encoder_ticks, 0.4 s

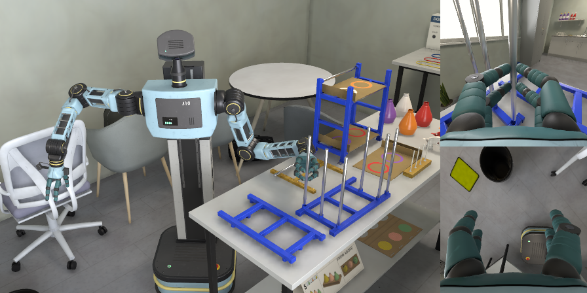R joints 87 119 -113 115 -110 62 2, 252 -560 -6, 8 -15 -99, -100 0 -8, 112, tips 19 -66 131, 19 66 131, -19 66 131, -19 -66 131. L joints -15 8 64 113 96 -63 26, 391 525 173, 100 -9 -1, -9 -100 0, 6, tips 19 11 131, 19 -11 130, -19 -11 131, -19 11 131. Torso joints 656. Base. Camera 1833 323 1063, -88 -8 -47, -7 100 -4
3037,3405,762,3359,800,2748,2076,112,19,-66,131,19,66,131,-19,66,131,-19,-66,131,1881,2140,2774,3335,3137,1326,2340,6,19,11,131,19,-11,130,-19,-11,131,-19,11,131,656,0,0,2048

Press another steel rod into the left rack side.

3037,3405,762,3359,801,2748,2076,112,19,-66,131,19,66,131,-19,66,131,-19,-66,131,1887,2134,2773,3322,3145,1325,2308,0,19,2,128,19,2,124,-19,3,124,-19,-3,124,656,0,0,2048
